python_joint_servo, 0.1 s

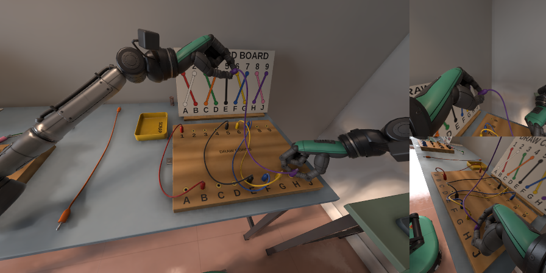R joints -45 66 63 125 115 -70 -22, 370 -320 829, -22 31 -92, 79 61 2, 2, tips 17 33 106, 19 56 108, 7 45 63, -10 43 56, -22 42 51. L joints 84 22 -55 91 107 -29 1, 559 -156 1052, -15 -87 -47, -59 46 -66, 1, tips 15 -35 124, 16 -57 126, 7 -45 63, -10 -43 56, -22 -41 51. Torso joints 127. Base. Camera 214 -18 1163, 71 -18 -69, -19 -98 6
right.servo_j([-0.779, 1.148, 1.101, 2.176, 2.009, -1.215, -0.382])
right.gripper.move(0.002)
right.move_thumb(0.017, 0.033, 0.106)
right.move_index(0.019, 0.056, 0.108)
right.move_middle(0.007, 0.045, 0.063)
right.move_ring(-0.010, 0.043, 0.056)
right.move_little(-0.022, 0.042, 0.051)
left.servo_j([1.471, 0.380, -0.966, 1.596, 1.869, -0.508, 0.015])
left.gripper.move(0.001)
left.move_thumb(0.015, -0.035, 0.124)
left.move_index(0.016, -0.057, 0.126)
left.move_middle(0.007, -0.045, 0.063)
left.move_ring(-0.010, -0.043, 0.056)
left.move_little(-0.022, -0.041, 0.051)
torso.move(0.127)
base.move(0.000, 0.000, 0.000)

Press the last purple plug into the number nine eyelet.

right.servo_j([-0.785, 1.146, 1.080, 2.174, 2.001, -1.201, -0.396])
right.gripper.move(0.000)
right.move_thumb(0.019, 0.052, 0.096)
right.move_index(0.023, 0.035, 0.092)
right.move_ring(-0.011, 0.043, 0.056)
right.move_little(-0.022, 0.042, 0.052)
left.servo_j([1.473, 0.378, -0.967, 1.593, 1.869, -0.509, 0.016])
left.gripper.move(0.000)
left.move_thumb(0.016, -0.045, 0.121)
left.move_index(0.018, -0.046, 0.122)
left.move_ring(-0.011, -0.042, 0.056)
left.move_little(-0.021, -0.041, 0.052)
